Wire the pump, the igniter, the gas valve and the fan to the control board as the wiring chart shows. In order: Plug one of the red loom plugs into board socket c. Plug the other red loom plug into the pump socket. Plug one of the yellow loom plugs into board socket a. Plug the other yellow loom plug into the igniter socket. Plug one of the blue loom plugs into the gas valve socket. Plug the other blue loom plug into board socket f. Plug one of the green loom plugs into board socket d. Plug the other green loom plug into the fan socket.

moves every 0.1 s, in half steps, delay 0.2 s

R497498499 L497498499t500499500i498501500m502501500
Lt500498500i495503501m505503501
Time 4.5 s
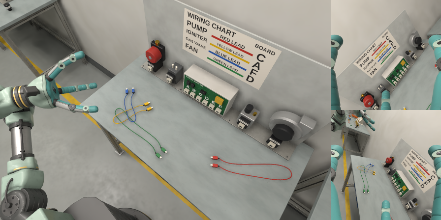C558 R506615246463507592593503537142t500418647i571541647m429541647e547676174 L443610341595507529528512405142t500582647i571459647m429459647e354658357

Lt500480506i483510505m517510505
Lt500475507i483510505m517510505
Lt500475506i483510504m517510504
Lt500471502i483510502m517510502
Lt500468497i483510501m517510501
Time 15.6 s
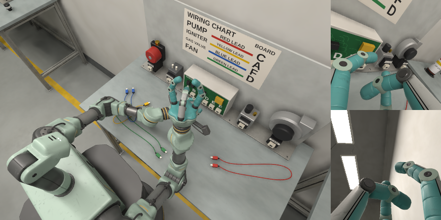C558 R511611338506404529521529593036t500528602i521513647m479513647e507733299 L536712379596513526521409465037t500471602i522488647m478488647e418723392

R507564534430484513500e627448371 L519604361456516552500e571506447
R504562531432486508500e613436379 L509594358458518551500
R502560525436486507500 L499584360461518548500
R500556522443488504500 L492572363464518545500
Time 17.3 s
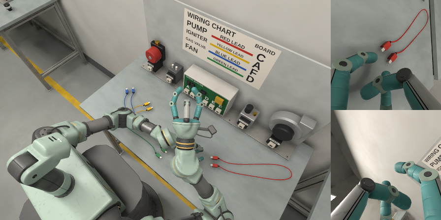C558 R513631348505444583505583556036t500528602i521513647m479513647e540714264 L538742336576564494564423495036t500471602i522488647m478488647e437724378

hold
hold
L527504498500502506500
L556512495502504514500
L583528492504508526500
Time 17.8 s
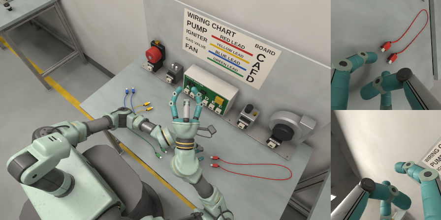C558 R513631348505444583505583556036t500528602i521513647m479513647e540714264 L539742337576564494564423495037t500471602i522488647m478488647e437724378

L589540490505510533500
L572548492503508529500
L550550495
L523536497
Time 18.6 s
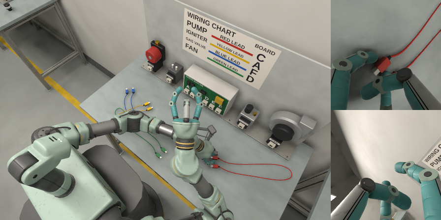C558 R513631348505444583505583556036t500528602i521513647m479513647e540714264 L555753335562578491577437489037t500471602i522488647m478488646e453714367

hold
hold
hold
Li492504500m508504500
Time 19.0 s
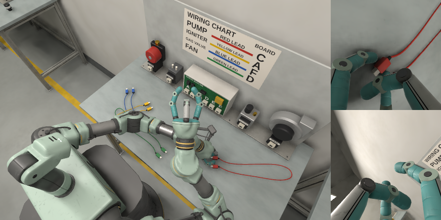C558 R513631348505444583505583556036t500528602i521513647m479513647e540714264 L555754335562578491577437490037t500471602i522488646m478488646e453714367

Li493504501m507504501
Li493504501m507504501
Li492504500m508504500
Li491505498m509505498
Li490505498m510505498
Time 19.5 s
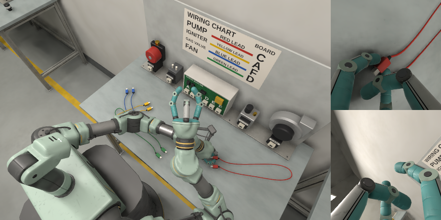C558 R513631348505444583505583556036t500528602i521513647m479513647e540714264 L555754335562578491577437490027t500471602i515491648m485491648e453714367

Li489505497m511505497
Li488503496m512503496
Li488502496m512502496
hold
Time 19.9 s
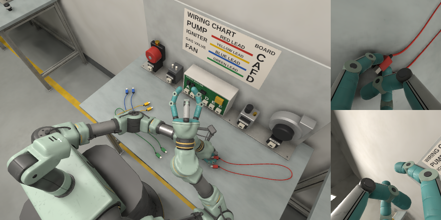C558 R513631348505444583505583556036t500528602i521513647m479513647e540714264 L555754335562578491577437490023t500471602i514495649m486495649e453714367

hold
hold
R495516504484496498500 L485462506e496494512
R496534510467490498500 L469428515503502497500
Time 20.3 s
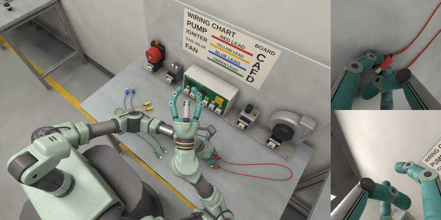C558 R513631348505444583505583556036t500528602i521513647m479513647e540714264 L555754335562578491577437490023t500471602i514495649m486495649e453714367

R494556513449486497500 L444396527517514484500
R494568513438484495500 L421388539535526469500
R494576511432482493500 L403396548549538456500
R493580509430482492500e533370407 L392412552557544449500
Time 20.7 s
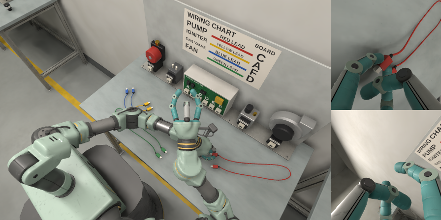C558 R512638351499462593503592538036t500528602i521513647m479512647e546704254 L550742338567574493572433481023t500471602i514495649m486495649e449712375

R493584505428480493500e523374417 L390426553559546448500
R494586500428478493500 L392434552561548447500
R495586498429478490500 L394438552560548446500
R493584494429476490500 L396440553560548446500e353464594
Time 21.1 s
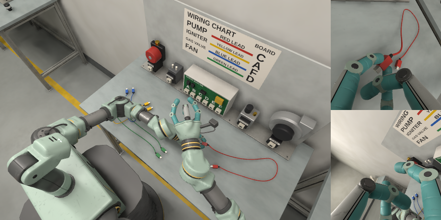C558 R511653352488499599505600502036t500528602i521513647m479512647e551684241 L534728347583555496544429446023t500471602i514495649m486495649e431713391

R493584492431474489500 L396438553560546446500e353432594
R490584491431470489500 L399434554560546446500e354408587
R488586492432468491500 L400434551560548446500e356404571
R486588493433468490500 L404432550560548446500e359416553
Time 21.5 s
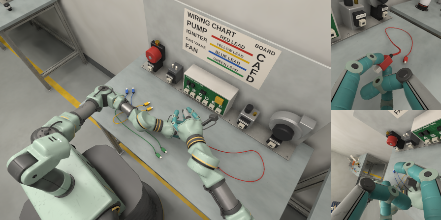C558 R511665352479531593512595471036t500528602i521513647m479512647e551673238 L521720354593534489513441420023t500471602i514495649m486495649e414709402

R484592502448474493500 L408434546558548446500e368432536
R484592513463480493500 L416438543557546449500e380466518
R484584524480488497500 L429450533549542456500
R485568528 L448462525542534466500
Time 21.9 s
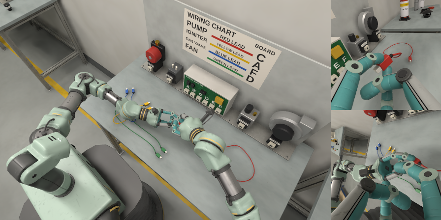C558 R509682351467561572523579444036t500528602i521513647m479512647e551667245 L505707362595510471474474407023t500471602i514495649m486495649e387694412

R489542522 L467478515528522478500
hold
R497506503
hold
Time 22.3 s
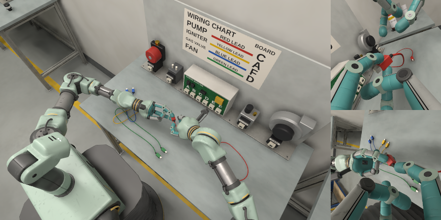C558 R507691355465564568525577441036t500528602i521513647m479512647e552671251 L498703365591503458458497409023t500471602i514495649m486495649e378697412

hold
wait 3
R499498498 L498498496
R501498497
hold
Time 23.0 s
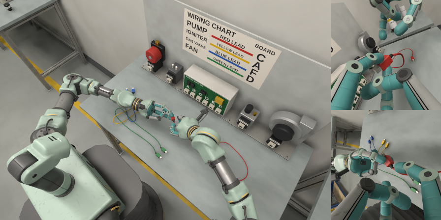C558 R507692355465564568525577441036t500528602i521513647m479512647e552671251 L498703366591502458458498409023t500471602i514495649m486495649e378697412

hold
hold
hold
hold
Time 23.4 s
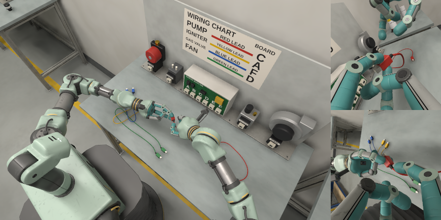C558 R507692355465564569525577441036t500528602i521513647m479512647e552671251 L498703365591502458458497409023t500471602i514495649m486495649e378697412

R483518518499516498500
R469538534498528496500
R459550549499530498500
R464546549501524497500
R476532536
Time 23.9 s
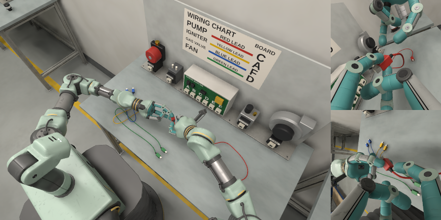C558 R506695358472565571521576438036t500528602i521513647m479512647e551671253 L498703365591502458458497409023t500471602i514495649m486495649e378697412

hold
hold
R499500498
hold
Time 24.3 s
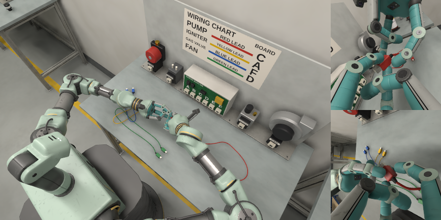C558 R502700364478565573517576437036t500528602i521513647m479512647e551673261 L498703366591502458458497409023t500471602i514495649m486495649e378697412

hold
hold
hold
Ri492495499m508495499
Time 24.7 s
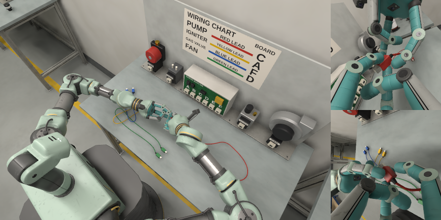C558 R502701364478565573517576437036t500528602i521513647m479512647e551673261 L498703365591502458458497409023t500471602i514495649m486495649e378697412

Ri488493496m512493496
Ri488493496m512493496
Ri488493495m512493495
Ri487493494m513493494
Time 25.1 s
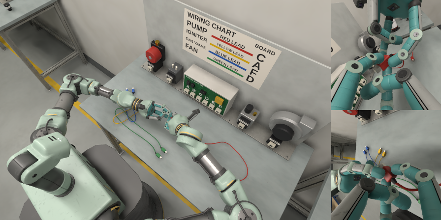C558 R502701364478565573517576437025t500528602i515508646m485508646e551673261 L498703365591502458458497409023t500471602i514495649m486495649e378697412

hold
Ri487496494m513496494
hold
Rm512497494
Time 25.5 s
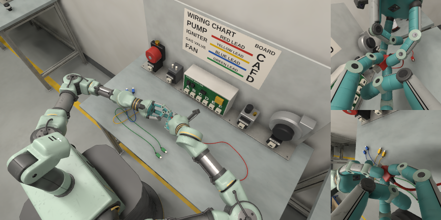C558 R502701364478565573517576437022t500528602i514505645m487505645e551673261 L498703366591502458458498409023t500471602i514495650m487495649e378697412

Rt500500499
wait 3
Li507496500m493496500
Li507496499
Li507496499m493496499
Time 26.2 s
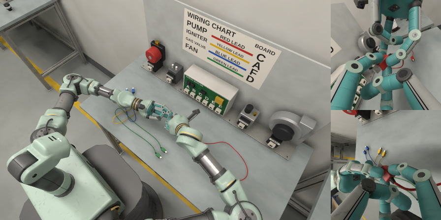C558 R502701364478565573517576437022t500528601i514505645m487505645e551673261 L498703366591502458458498409023t500471602i514495650m487495649e378698412

Li508495499m493496500
Li505497501m498499501
Li501498500m499499500
Li498499499m500499499
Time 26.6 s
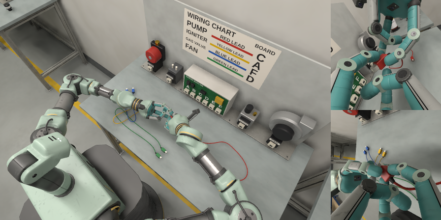C558 R502700364478565573517576438022t500528601i514504645m487504645e551673261 L498703365591502458458497409033t500471602i522491649m481491648e378698412

Li497499498m500498498
hold
Li499499499m499498499
hold
hold
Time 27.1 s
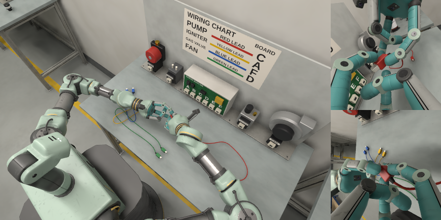C558 R502701364478565573517576437022t500528601i514504645m487504645e551673261 L498703365591502458458497409035t500471602i522488647m479489647e378698412

hold
hold
L458498524
R501500502 L417502551e401536475
R518516517500508500500 L382506580494496502500e359558456
